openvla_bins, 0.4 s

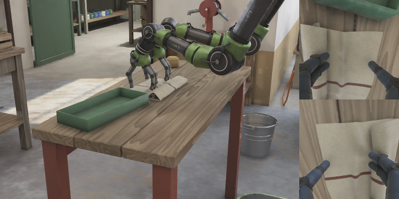R 33 -106 1759, 7 95 30, 90 7 -43, 83, tips 0 -51 146, 12 49 147, -12 50 147. L -32 -61 1633, 7 95 30, -90 -7 44, 83, tips 0 51 145, 12 -50 147, -12 -50 147. Base. Camera 511, -1 -94 -33

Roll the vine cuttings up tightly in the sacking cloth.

128 129 129 128 128 129 170 128 128 128 128 128 128 128 128 128 128 129 128 128 128 129 170 128 128 128 128 128 128 128 128 128 128 128 128
